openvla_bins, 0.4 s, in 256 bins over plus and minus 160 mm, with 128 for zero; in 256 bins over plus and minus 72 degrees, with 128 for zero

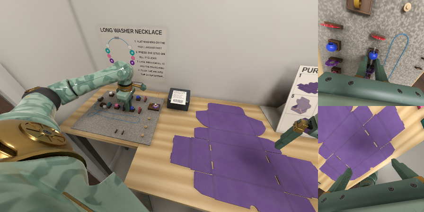R 366 125 274, 0 74 67, 79 41 -46, 110. L -167 3 632, -7 73 68, -22 65 -72, 20. Base. Head 38 42. Camera 452, 0 -74 -67

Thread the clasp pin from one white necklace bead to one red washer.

128 128 128 128 128 128 255 118 127 130 128 128 128 31 128 128 128 128 128
